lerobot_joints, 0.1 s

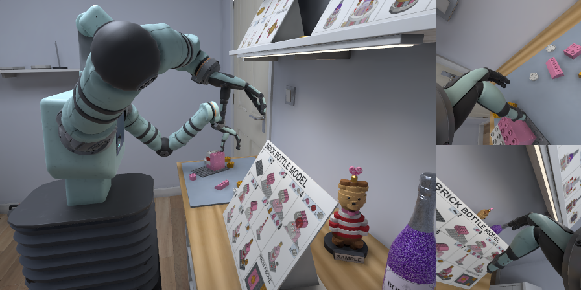R joints 121 87 -81 135 -148 123 -141, 413 -265 383, 16 -27 -95, 93 -27 23, 81, tips 13 -10 103, 18 89 104, 3 89 105. L joints 35 28 -7 113 63 -132 83, 519 259 132, -1 0 -100, -97 -25 1, 68, tips 12 1 105, 18 -81 106, 4 -80 106. Torso joints 273. Base. Camera 228 -883 504, 19 94 -29, 98 -20 -2
{"right_j1.pos": 121.3, "right_j2.pos": 86.6, "right_j3.pos": -81.0, "right_j4.pos": 135.0, "right_j5.pos": -148.0, "right_j6.pos": 123.3, "right_j7.pos": -140.8, "right_grip.pos": 100, "right_thumb_x.pos": 12.7, "right_thumb_y.pos": -10.3, "right_thumb_z.pos": 103.3, "right_index_x.pos": 17.8, "right_index_y.pos": 89.0, "right_index_z.pos": 104.3, "right_middle_x.pos": 3.4, "right_middle_y.pos": 89.5, "right_middle_z.pos": 105.3, "left_j1.pos": 34.7, "left_j2.pos": 27.9, "left_j3.pos": -6.6, "left_j4.pos": 112.8, "left_j5.pos": 63.0, "left_j6.pos": -131.9, "left_j7.pos": 82.7, "left_grip.pos": 85, "left_thumb_x.pos": 12.3, "left_thumb_y.pos": 0.8, "left_thumb_z.pos": 105.0, "left_index_x.pos": 17.9, "left_index_y.pos": -80.6, "left_index_z.pos": 105.8, "left_middle_x.pos": 3.5, "left_middle_y.pos": -79.8, "left_middle_z.pos": 105.5, "t1.pos": 273.0, "forward.pos": 0.0, "left.pos": 0.0, "turn_left.pos": 0.0}

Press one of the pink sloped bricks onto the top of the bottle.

{"right_j1.pos": 121.3, "right_j2.pos": 86.7, "right_j3.pos": -81.0, "right_j4.pos": 135.1, "right_j5.pos": -147.9, "right_j6.pos": 123.3, "right_j7.pos": -140.7, "right_grip.pos": 100, "right_thumb_x.pos": 12.6, "right_thumb_y.pos": -10.2, "right_thumb_z.pos": 103.3, "right_index_x.pos": 17.8, "right_index_y.pos": 89.0, "right_index_z.pos": 104.3, "right_middle_x.pos": 3.4, "right_middle_y.pos": 89.4, "right_middle_z.pos": 105.3, "left_j1.pos": 39.0, "left_j2.pos": 27.4, "left_j3.pos": -10.4, "left_j4.pos": 107.0, "left_j5.pos": 61.2, "left_j6.pos": -123.1, "left_j7.pos": 74.1, "left_grip.pos": 96, "left_thumb_x.pos": 12.3, "left_thumb_y.pos": 5.2, "left_thumb_z.pos": 104.8, "left_index_x.pos": 17.8, "left_index_y.pos": -84.2, "left_index_z.pos": 105.6, "left_middle_x.pos": 3.6, "left_middle_y.pos": -84.1, "left_middle_z.pos": 105.3, "t1.pos": 273.0, "forward.pos": 0.0, "left.pos": 0.0, "turn_left.pos": 0.0}
